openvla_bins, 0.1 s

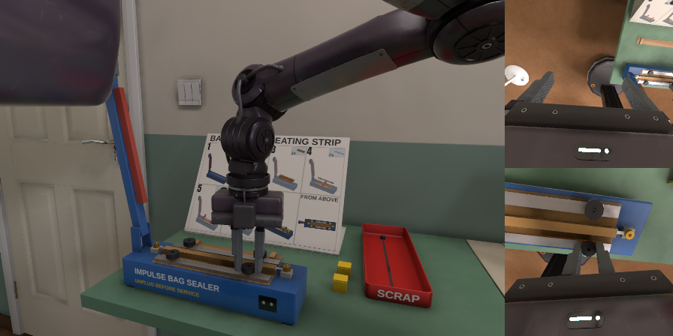R -6 159 532, 0 98 18, 99 3 -15, 23. L -387 -207 778, 0 98 18, 94 6 -33, 110. Base. Camera 341, 0 -98 -18

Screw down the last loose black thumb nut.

128 128 128 128 128 128 87 128 128 128 128 128 128 255 128 128 128
